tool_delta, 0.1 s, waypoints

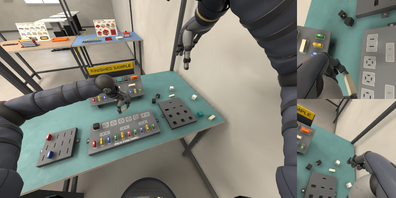R 124 153 363, 0 100 0, 0 0 100, 96, tips 15 -12 123, 21 106 124, 4 106 125, -13 107 122, -28 104 102. L -143 450 365, -19 97 -16, -50 -24 -83, 27, tips 15 -18 124, 16 -74 125, 6 -45 62, -10 -43 56, -22 -41 51. Base. Head 0 45. Camera 552, 0 71 71, 100 0 0

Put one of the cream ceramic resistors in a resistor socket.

R500500500t500500500 L496525508500517516484t501485498i501514497m500500500r501500500l500500500 B500500500 E499500
